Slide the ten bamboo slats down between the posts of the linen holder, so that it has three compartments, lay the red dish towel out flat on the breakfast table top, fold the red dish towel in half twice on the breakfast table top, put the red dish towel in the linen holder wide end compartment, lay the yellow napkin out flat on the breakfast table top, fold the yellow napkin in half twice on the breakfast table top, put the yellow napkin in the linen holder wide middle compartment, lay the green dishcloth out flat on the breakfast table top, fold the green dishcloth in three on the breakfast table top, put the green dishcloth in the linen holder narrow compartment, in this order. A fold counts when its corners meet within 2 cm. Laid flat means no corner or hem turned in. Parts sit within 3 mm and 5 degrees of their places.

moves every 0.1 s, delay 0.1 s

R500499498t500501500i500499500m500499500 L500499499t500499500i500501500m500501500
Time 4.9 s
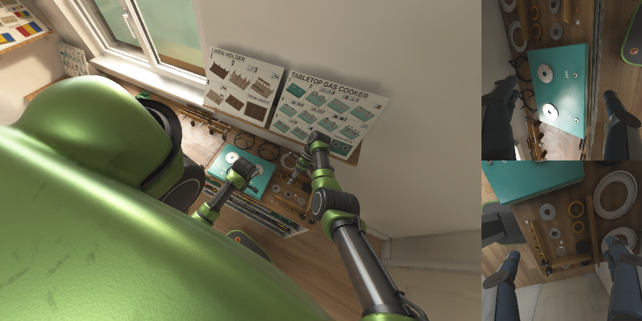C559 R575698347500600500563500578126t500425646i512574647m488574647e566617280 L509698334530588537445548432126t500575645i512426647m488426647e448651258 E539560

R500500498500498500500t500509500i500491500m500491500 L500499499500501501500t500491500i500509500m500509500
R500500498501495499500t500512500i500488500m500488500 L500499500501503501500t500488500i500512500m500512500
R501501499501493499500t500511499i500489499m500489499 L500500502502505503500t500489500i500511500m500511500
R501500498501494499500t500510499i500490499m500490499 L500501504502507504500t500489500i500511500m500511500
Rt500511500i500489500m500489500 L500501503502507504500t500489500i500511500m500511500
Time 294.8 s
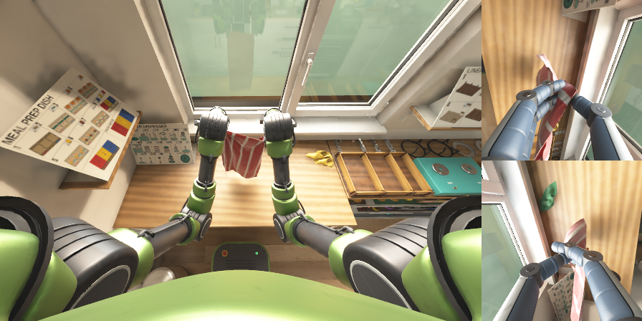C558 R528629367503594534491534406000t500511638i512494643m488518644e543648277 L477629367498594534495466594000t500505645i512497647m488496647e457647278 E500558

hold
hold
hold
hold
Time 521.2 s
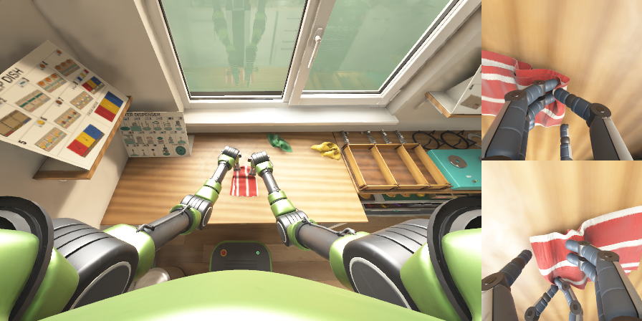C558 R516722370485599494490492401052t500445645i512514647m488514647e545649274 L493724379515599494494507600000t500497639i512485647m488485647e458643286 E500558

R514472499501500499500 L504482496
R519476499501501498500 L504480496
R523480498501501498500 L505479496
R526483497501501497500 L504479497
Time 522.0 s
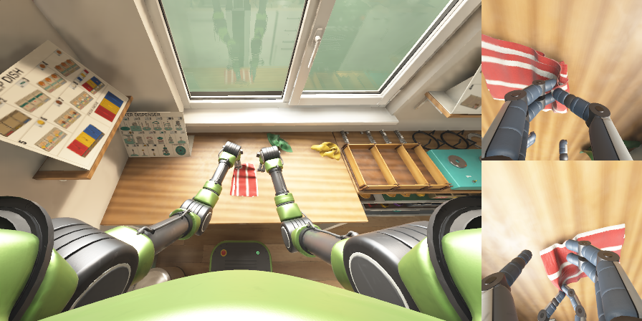C558 R529708370488599496488495401053t500445645i512514647m488514647e549651269 L495712377516599494494507600000t500496638i512485647m488485647e457645283 E500558

R529483496501501497500 L506479495
R529483496501501497500 L506481496
R528483495501501497500 L505483496
R524487496501501498500 L504486497
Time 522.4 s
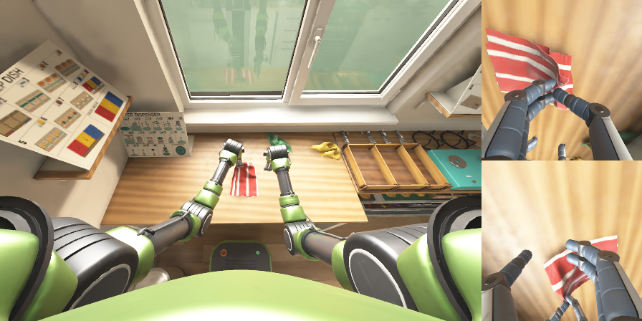C558 R538703369491600498487496401053t500445645i512514647m488514647e551652267 L497706376515599494494507600000t500496638i512485647m488485647e458646281 E500558

R519490496501501498500 L503490497
R512494498 L502493498
hold
hold
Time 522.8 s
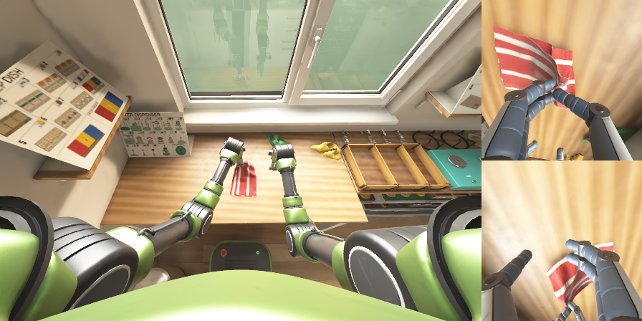C558 R544700368493600499486498401053t500445645i512514647m488514647e552652265 L498703375515599494494507600000t500496638i512485647m488485647e458646281 E500558

hold
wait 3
L499499498
hold
hold
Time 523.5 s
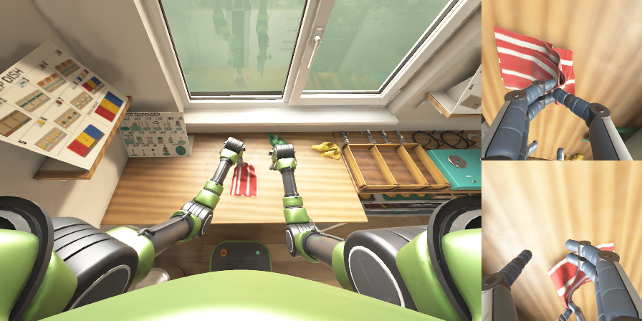C558 R545700368493600499486498401053t500445645i512514647m488514647e552652265 L498703375515599494494507600000t500496638i512485647m488485647e458646281 E500558

hold
L498502503500500501500
L497505507500500502500
L495510514501500504500
L494514519501500505500
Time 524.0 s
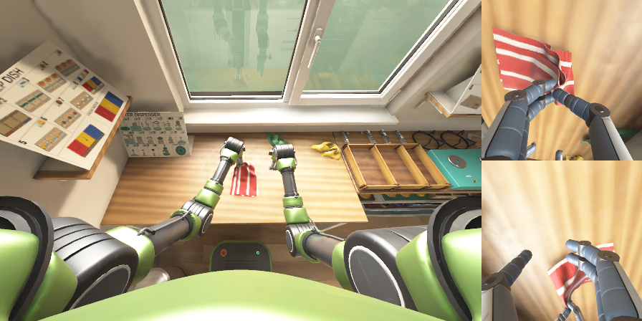C558 R545700368493600499486498401053t500445645i512514647m488514647e552652265 L498704377514599494494507600000t500496638i512485647m488485647e458646282 E500558

L494517522502500506500
L493517522502500506500
L494518521502500506500
L494518520502500505500
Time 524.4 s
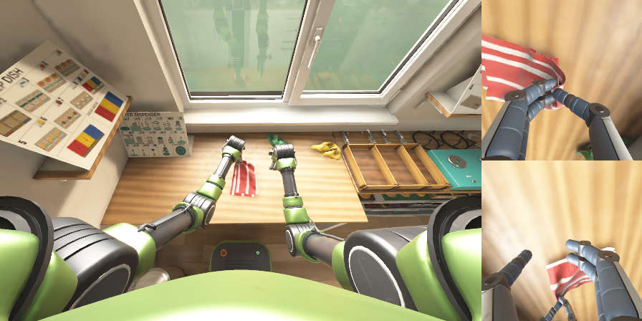C558 R544700368493600499486498401053t500445645i512514647m488514647e552652265 L496709383508600495494505600000t500496638i512485647m488485647e460642288 E500558

L494520517
L494523513501500502500
L494526506
L496527500
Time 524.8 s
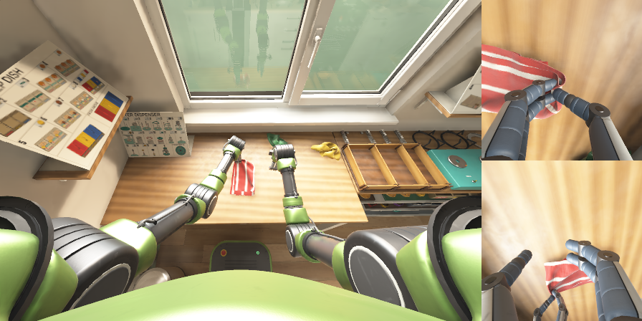C558 R544700368493600499486498401053t500445645i512514647m488514647e552652265 L494715389504600496494504600000t500496638i512485647m488485647e462638295 E500558

L498524495
L499519493
L500512494
hold
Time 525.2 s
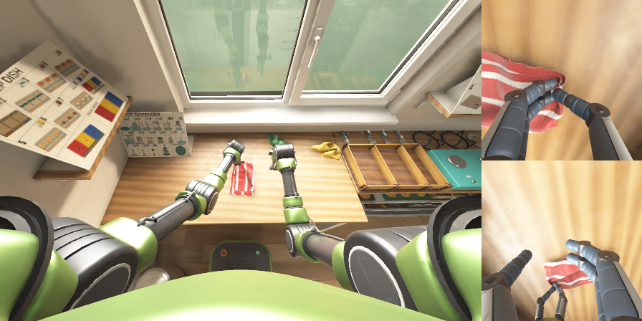C558 R544700368493600499486498401053t500445645i512514647m488514647e552652265 L493724388504600496494504600000t500496638i512485647m488485647e463636297 E500558

hold
hold
hold
Lt500519507i500500499m500500499
Lt500521506
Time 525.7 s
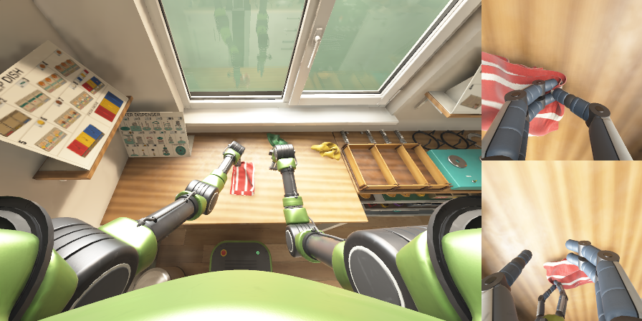C558 R544700368493600499486498401053t500445645i512514647m488514647e552652265 L493725388504600496494504600000t500496638i512485647m488485647e463636297 E500558

Lt500526508
Lt500525505
Lt500525503
Lt500523500
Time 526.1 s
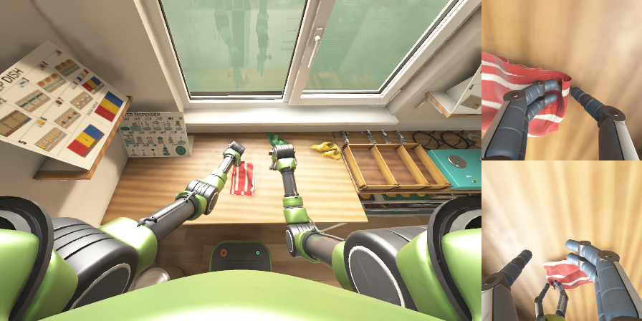C558 R544700368493600499486498401053t500445645i512514647m488514647e552652265 L493725388504600496494504600025t500527648i512485646m488486647e463636297 E500558

Lt500522498
Lt500521496
Lt500513497
Lt500503499
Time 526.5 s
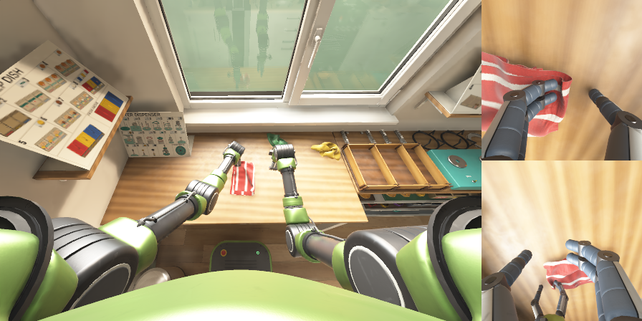C558 R544700368493600499486498401053t500445645i512514647m488514647e552652265 L493725388504600496494504600052t500554645i512485646m488486647e463636297 E500558

Lt500497501
Lt500496501
hold
hold
L499495498t500499500
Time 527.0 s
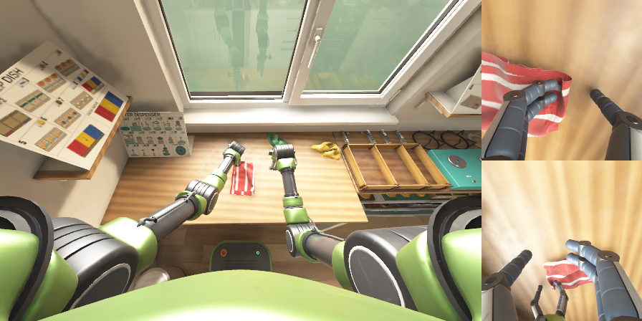C558 R544700368493600499486498401053t500445645i512514647m488514647e552652265 L493725388504600496494504600051t500553645i512485646m488486647e463636297 E500558

L499492497
L499493493499500500500
L499498490497500500500
L499503489
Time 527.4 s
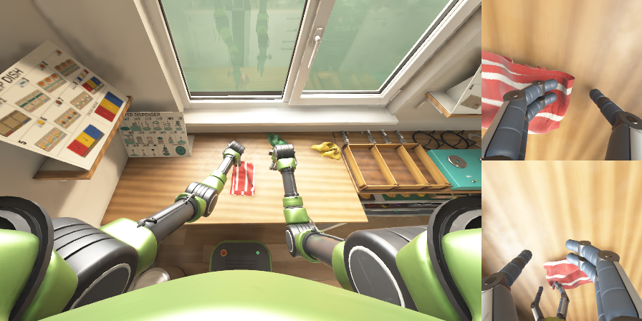C558 R544700368493600499486498401053t500445645i512514647m488514647e552652265 L493723387504600496494504600050t500552645i512485646m488486647e463637296 E500558

L499508491
hold
hold
hold
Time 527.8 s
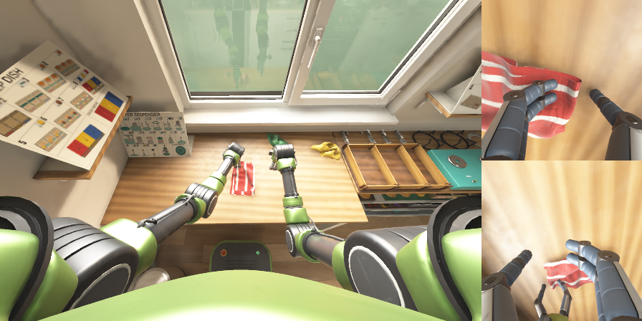C558 R544700368493600499486498401053t500445645i512514647m488514647e552652265 L493725385504600494494506600050t500552645i512485646m488486646e463637295 E500558

hold
Lt500499500
Lt500486500i500505500m500505500
Lt500478500
Lm500504500
hold
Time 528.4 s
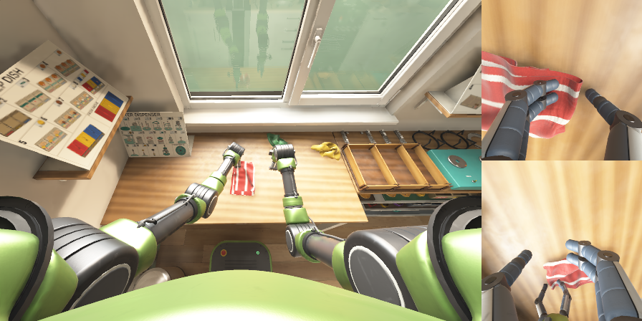C558 R544700368493600499486498401053t500445645i512514647m488514647e552652265 L493725385504600494494506600036t500541646i512488646m488489646e463637295 E500558

L499501498t500494499
Lt500493499
Lt500492499
hold
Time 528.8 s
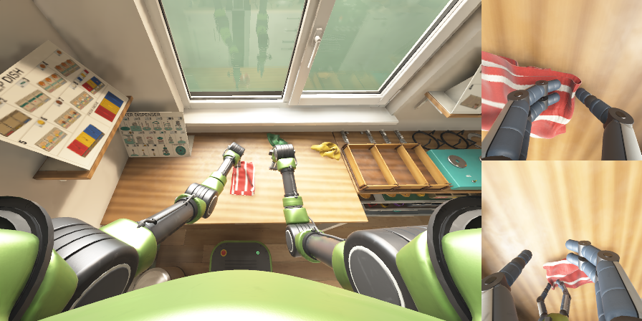C558 R544700368493600499486498401053t500445645i512514647m488514647e552652265 L493725385504600494494507600022t500529645i512490646m488490646e463637295 E500558

hold
hold
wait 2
Lt500497501i500504500m500504500
hold
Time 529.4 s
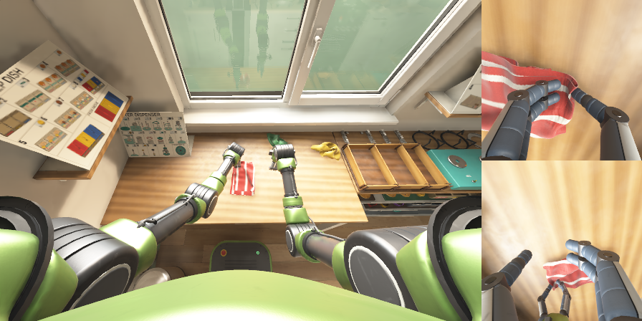C558 R544700368493600499486498401053t500445645i512514647m488514647e552652265 L493725385504600494494507600015t500523644i512490646m488491646e463637295 E500558

Lt500497501i500504501m500504500
Lt500496500i500504500m500505500
Lt500495500i500504500m500505500
Lt500495500i500505500m500505500
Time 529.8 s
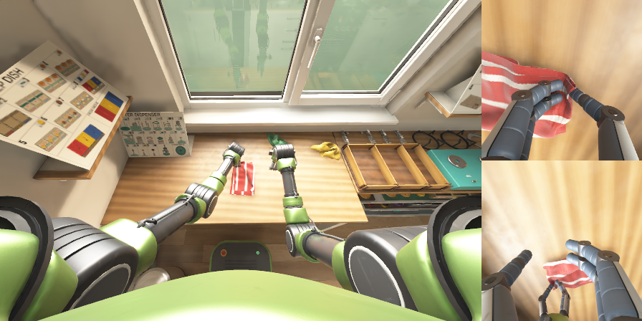C558 R544700368493600499486498401053t500445645i512514647m488514647e552652265 L493725385504600494494507600007t500519645i512494647m488496647e463637295 E500558

Lt500495500i500505500
Lt500495500i500500499
Lt500494500
Lt500494500i500498500
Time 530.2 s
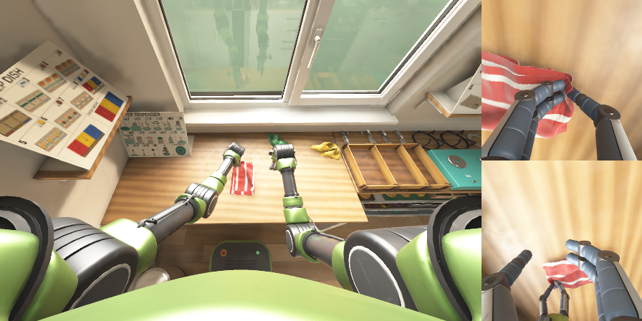C558 R544700368493600499486498401053t500445645i512514647m488514647e552652265 L493725385504600494494507600001t500515646i512496646m488498647e463637295 E500558

Lt500493497i500506498m500506497
Lt500482491i500516494m500516492
L500498497t500473483i500523488m500524486
L500492496t500472483i500522488m500525486
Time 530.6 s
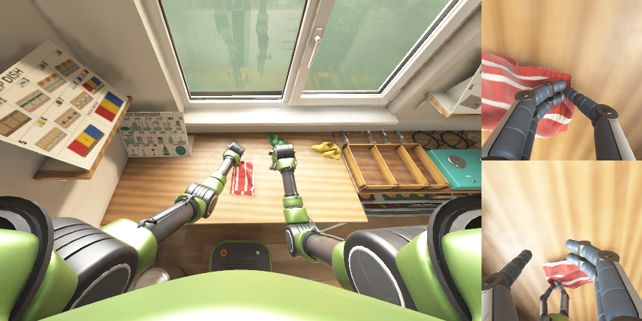C558 R544700368493600499486498401053t500445645i512514647m488514647e552652265 L493725385504600494494506600000t500511645i512498645m488498647e463637295 E500558

L501482494m500524486
L502470492
L503461491
L503457490
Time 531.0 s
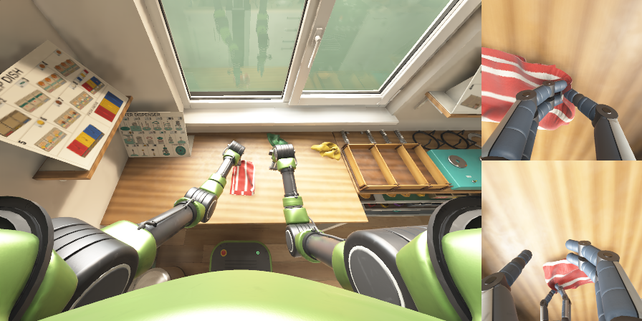C558 R544700368493600499486498401053t500445645i512514647m488514647e552652265 L494720383504600494494506600000t500511645i512499645m488499646e462640292 E500558

L505456490
L506458490
L507458490
L507459490500500500500
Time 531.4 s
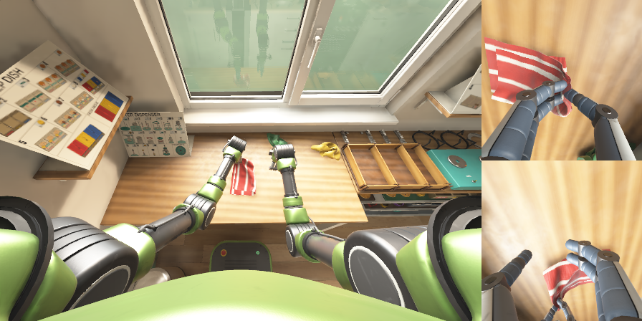C558 R545700368493600499486498401053t500445645i512514647m488514647e552652265 L495706380504600494493506600000t500511645i512499645m488499646e461643287 E500558

L506458489
L505457487501499501500
L504457486
L505457486
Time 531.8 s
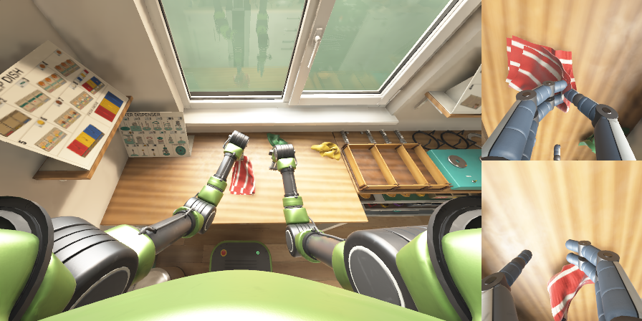C558 R544700368493600499486498401053t500445645i512514647m488514647e552652265 L497693377504600495493505600000t500511645i512499645m488499646e461644284 E500558

L505457485
L505457485501499501500
L504458484
L504459484501499501500
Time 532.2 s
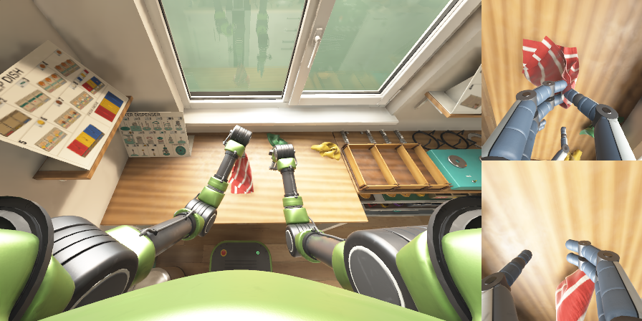C558 R544700368493600499486498401053t500445645i512514647m488514647e552652265 L499680373503600496492504600000t500511645i512499645m488499646e461645282 E500558

L504459484
L504458485501499501500
L504457485
L505457486
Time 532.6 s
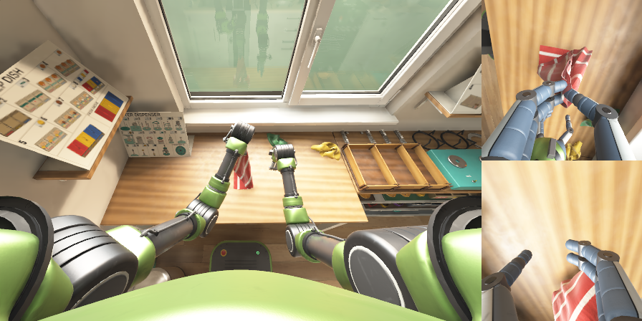C558 R544700368493600499486498401053t500445645i512514647m488514647e552652265 L500667368502600498491503600000t500511645i512499645m488499646e463645282 E500558

L506457485501500501500
L506458485
L506458485501499501500
L506458485501499501500
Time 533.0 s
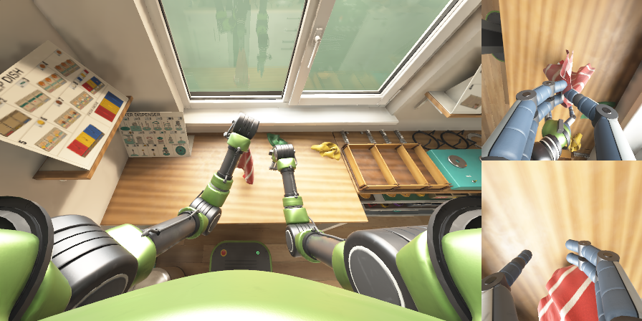C558 R544700368493600499486498401053t500445645i512514647m488514647e552652265 L502654364501600499491501600000t500511645i512499645m488499646e465643283 E500558

L505461486
L503467488
L502476491
hold
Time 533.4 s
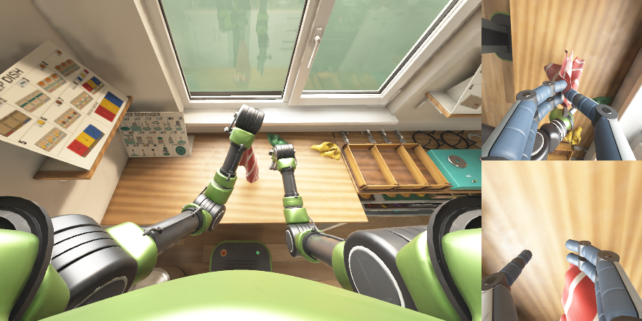C558 R544700368493600499486498401053t500445645i512514647m488514647e552652265 L504642360501600500490500600000t500511645i512499645m488499646e469641286 E500558

hold
hold
hold
hold
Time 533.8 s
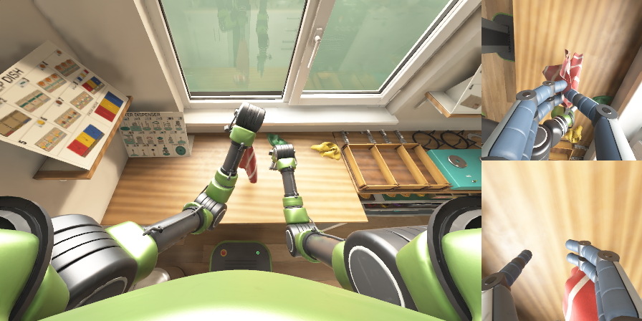C558 R544700368493600499486498401053t500445645i512514647m488514647e552652265 L504640359500600500490501599000t500511645i512499645m488499646e470640287 E500558

hold
hold
hold
hold
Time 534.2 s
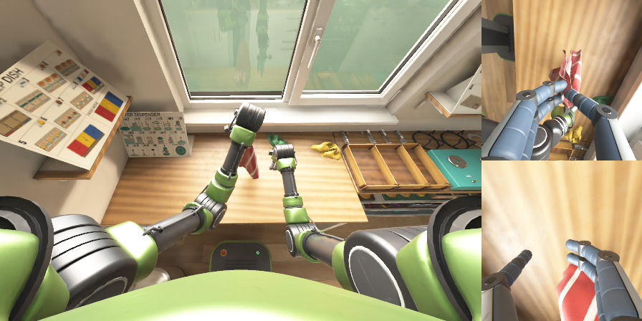C558 R544700368493600499486498401053t500445645i512514647m488514647e552652265 L504640359500600499490501599000t500511645i512499645m488499646e470640287 E500558

hold
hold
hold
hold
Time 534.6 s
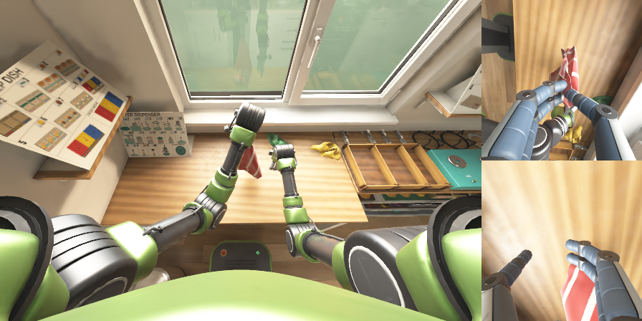C558 R544700368493600499486498401053t500445645i512514647m488514647e552652265 L504640359500600499490501599000t500511645i512499645m488499646e470640287 E500558

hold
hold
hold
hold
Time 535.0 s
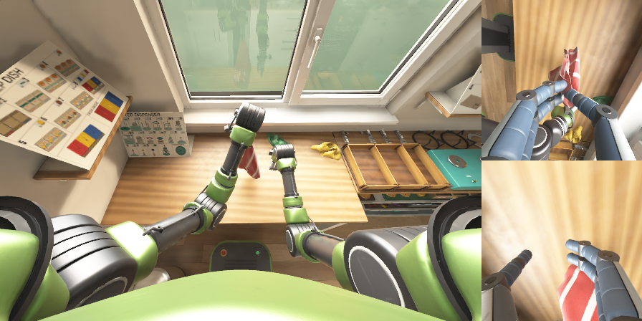C558 R544700368493600499486498401053t500445645i512514647m488514647e552652265 L504640359500600499490501599000t500511645i512499645m488499646e470640287 E500558

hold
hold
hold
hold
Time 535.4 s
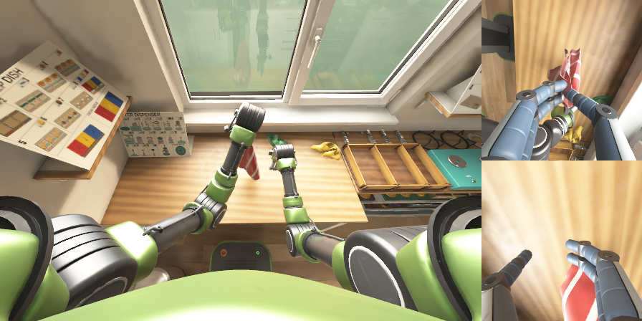C558 R544700368493600499486498401053t500445645i512514647m488514647e552652265 L504640359500600499490501599000t500511645i512499645m488499646e470640287 E500558

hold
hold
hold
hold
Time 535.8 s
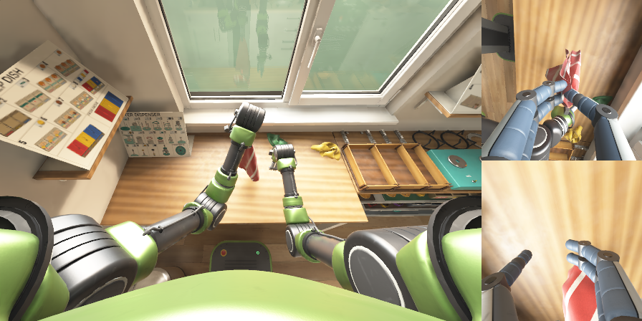C558 R544700368493600499486498401053t500445645i512514647m488514647e552652265 L504640359500600499490501599000t500511645i512499645m488499646e470640287 E500558

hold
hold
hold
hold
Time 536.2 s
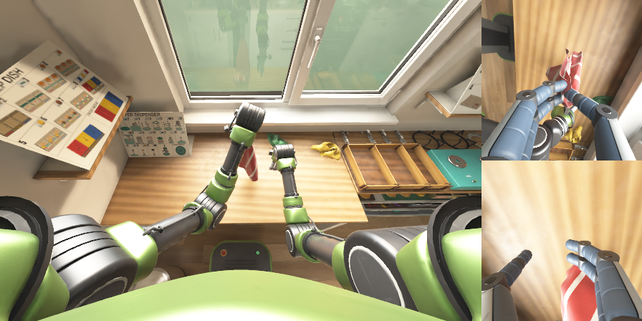C558 R544700368493600499486498401053t500445645i512514647m488514647e552652265 L504640359500600499490501599000t500511645i512499645m488499646e470640287 E500558

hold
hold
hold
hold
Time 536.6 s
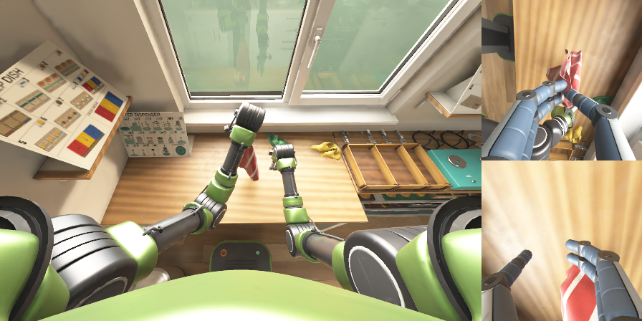C558 R544700368493600499486498401053t500445645i512514647m488514647e552652265 L504640359500600499490501599000t500511645i512499645m488499646e470640287 E500558

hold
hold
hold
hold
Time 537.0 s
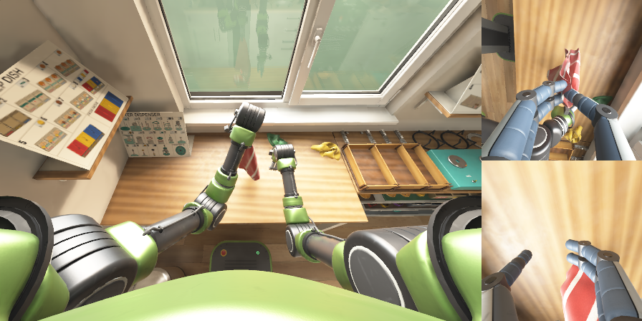C558 R544700368493600499486498401053t500445645i512514647m488514647e552652265 L504640359500600499490501599000t500511645i512499645m488499646e470640287 E500558

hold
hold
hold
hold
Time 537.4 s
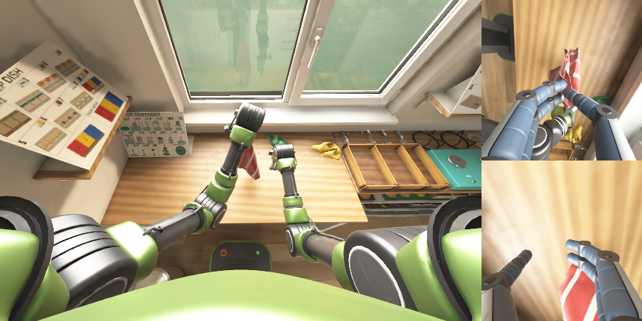C558 R544700368493600499486498401053t500445645i512514647m488514647e552652265 L504640359500600499490501599000t500511645i512499645m488499646e470640287 E500558

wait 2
L495502499501499500500
L489505499
L480510500500498500500
L474514500500498500500
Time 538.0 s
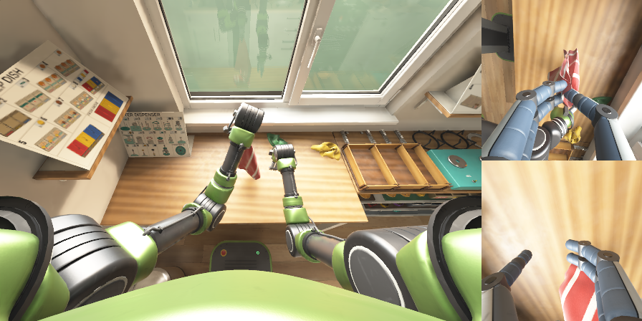C558 R544700368493600499486498401053t500445645i512514647m488514647e552652265 L502641359500600500489500599000t500511645i512499645m488499646e469641286 E500558

L470518500500497500500
L468520499500497500500
L468521498500497500500
L468521498500497500500
